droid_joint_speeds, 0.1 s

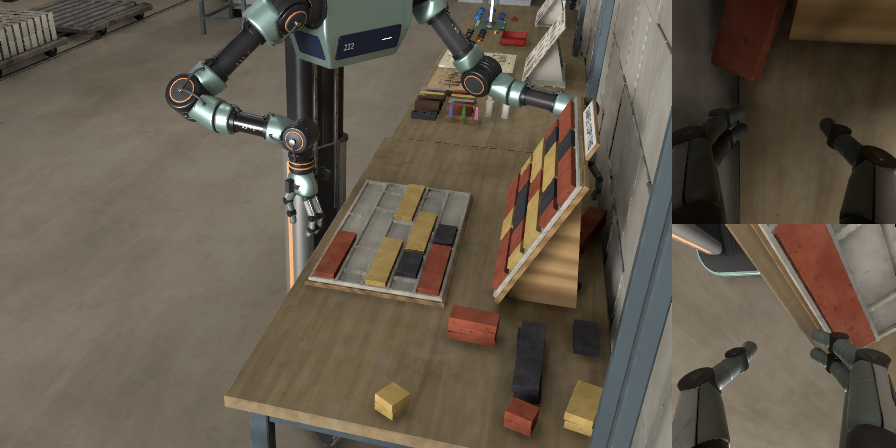R joints -29 49 125 42 -86 26, 286 -360 954, 0 0 -100, 100 1 0, 59, tips 0 -39 145, 12 37 146, -12 38 146. L joints 26 23 60 31 -80 21, 575 406 909, 17 -14 -97, -82 -57 -7, 81, tips 0 49 145, 12 -49 147, -12 -49 147. Torso joints 879. Base. Camera 1508 -1291 1791, -67 57 -48, 65 76 0

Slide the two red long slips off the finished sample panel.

[0.00, 0.01, 0.00, 0.01, 0.01, 0.00, 0.53, 0.000, 0.000, 0.000, 0.000, 0.000, 0.000, 0.000, 0.000, 0.000, 0.17, -0.14, -0.27, -0.22, 0.08, -0.02, 0.36, 0.000, 0.000, 0.000, 0.000, 0.000, 0.000, 0.000, 0.000, 0.000, 0.000, 0.000, 0.000, 0.00]
